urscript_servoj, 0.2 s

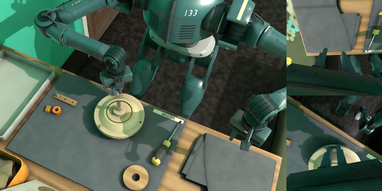R joints 75 41 -85 127 -102 93 41, 333 -120 77, -1 -1 -100, -70 71 0, 14. L joints 104 75 -95 110 -83 97 -159, 401 363 191, 0 0 -100, -26 -97 0, 40. Torso joints 331. Base. Camera 938 228 1104, -51 -20 -83, -42 91 4
servoj([1.3078, 0.7082, -1.4829, 2.2121, -1.7739, 1.6296, 0.7088]) # right
rq_move(222) # right
servoj([1.8154, 1.3011, -1.6506, 1.9262, -1.4517, 1.6942, -2.7712]) # left
rq_move(162) # left
set_torso([0.331])
set_base([0.000, 0.000, 0.0000])

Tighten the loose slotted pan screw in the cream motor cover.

servoj([1.3537, 0.7138, -1.5290, 2.2038, -1.7568, 1.5957, 0.1835]) # right
rq_move(223) # right
set_base([0.000, 0.000, -0.0001])
